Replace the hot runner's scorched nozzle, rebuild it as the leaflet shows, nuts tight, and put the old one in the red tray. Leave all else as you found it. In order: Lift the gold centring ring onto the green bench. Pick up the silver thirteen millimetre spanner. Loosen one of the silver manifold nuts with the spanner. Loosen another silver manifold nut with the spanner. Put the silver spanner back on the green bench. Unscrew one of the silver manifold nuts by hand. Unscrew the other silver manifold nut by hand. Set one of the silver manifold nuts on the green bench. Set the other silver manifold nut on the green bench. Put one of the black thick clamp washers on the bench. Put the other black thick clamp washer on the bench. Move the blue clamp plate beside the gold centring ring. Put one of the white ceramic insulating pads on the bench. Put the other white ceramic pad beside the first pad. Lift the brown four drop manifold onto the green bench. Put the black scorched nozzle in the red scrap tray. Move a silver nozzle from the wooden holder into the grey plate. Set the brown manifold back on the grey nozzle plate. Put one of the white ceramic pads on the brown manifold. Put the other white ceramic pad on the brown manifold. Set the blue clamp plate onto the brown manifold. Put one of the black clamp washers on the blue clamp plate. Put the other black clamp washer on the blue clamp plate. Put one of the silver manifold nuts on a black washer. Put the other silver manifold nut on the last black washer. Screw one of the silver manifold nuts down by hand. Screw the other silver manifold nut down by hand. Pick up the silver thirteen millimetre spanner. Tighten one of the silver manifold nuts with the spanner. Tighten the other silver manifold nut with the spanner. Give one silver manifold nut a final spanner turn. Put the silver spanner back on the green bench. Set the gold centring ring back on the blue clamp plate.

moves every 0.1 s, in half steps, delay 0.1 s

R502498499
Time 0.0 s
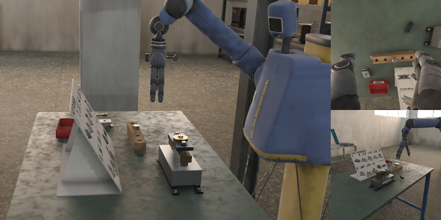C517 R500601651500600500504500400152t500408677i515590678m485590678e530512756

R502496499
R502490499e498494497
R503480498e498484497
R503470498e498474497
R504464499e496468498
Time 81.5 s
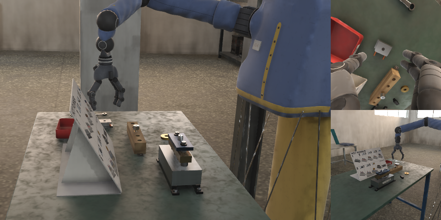C517 R449624678504600503581495558092t500437677i515552678m485551678e477507775

R566476412500574500500t500509500i500488500m500488500
R565478413498572501500t500509500i500488500m500488500e483502445
R565478413498570501500t500510500i500488500m500488500e485500446
R565478413497570500500t500512500i500488500m500488500e487488437
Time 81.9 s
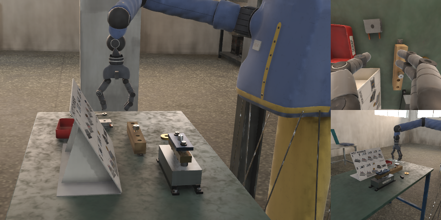C517 R462619660504600501600496508066t500448677i515538678m485537678e473508764

R565480413499570498500t500512500i500487500m500487500e487490430
R565478413500572500500t500512500i500487500m500488500e487494427
R568480411500574500500t500512500i500494500m500494500e492480416
R568480411500572500500t500512500i500494500m500495500e496466412
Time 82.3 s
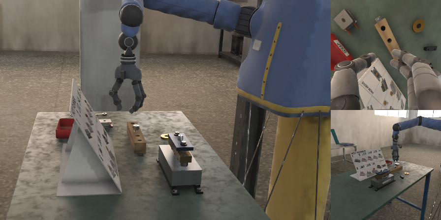C517 R475616641503600499590497457037t500463677i515523678m485522678e469505748

R567478409500572500500t500513500e498474411
R570480410500574500500t500502499i500498499m500498499e497496410
R572480406500576500500t500508497i500492497m500492497e499504403
R570482404500576500500t500503500i500499500m500499500e504498399
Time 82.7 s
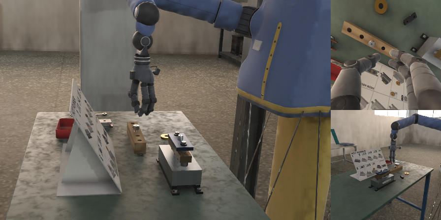C517 R488612622501600499556498417022t500474676i515519678m485518678e469499728

R572484406500576500500t500510497i500494498m500494498e516472392
R572482406500576500500t500516494i500489496m500489496e521472392
R572480403500578500500t500500501i500503501m500503501e521494392
R576484398500580500500t500500501i500501501m500502501e524500389
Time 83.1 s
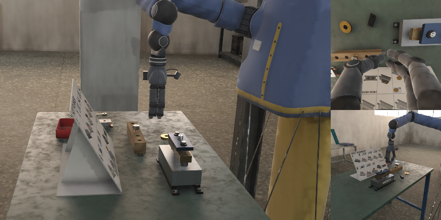C517 R502608602500600499503499400000t500488672i515510675m485509675e471494705

R577486396500576500500t500492504i500508503m500509503e545458381
R572488403500564500500e556440388
R559492425500540500500i500504501e543466415
R539500453499516498500e521500452
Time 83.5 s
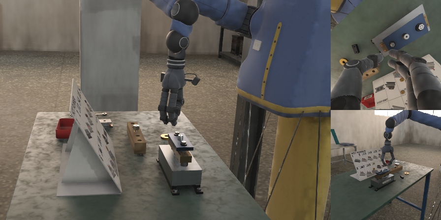C517 R517606581499600501454500411014t500481676i515517678m485517678e480487679

R516502478
R504500495
hold
hold
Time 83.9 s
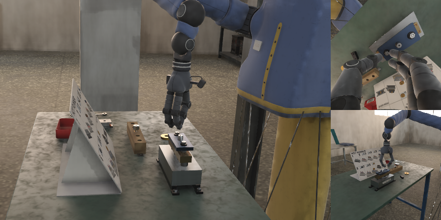C517 R520606577500600500451500413016t500480676i515518678m485518678e483487672

R504510499
R503522498
R503530498
R502526499t500503500i500496500m500496500
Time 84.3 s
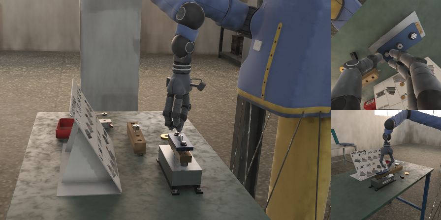C517 R520610576500600500452500412016t500480676i515518678m485518678e483488672

R503516500t500504500i500495500m500495500
Rt500504500i500495500
Rt500504500i500495500m500495500
Rt500504500i500495500m500495500
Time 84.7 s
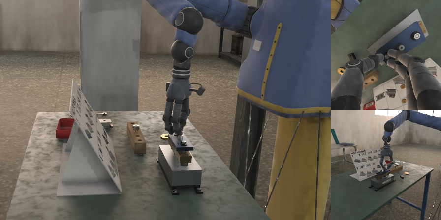C517 R520613577500600500452500412007t500484676i515514678m485514678e482491671

Rt500504500i500495500m500495500
Rt500504500i500500499m500495500
Rt500501500i500497499m500499500
Rt500504498i500494498m500498499
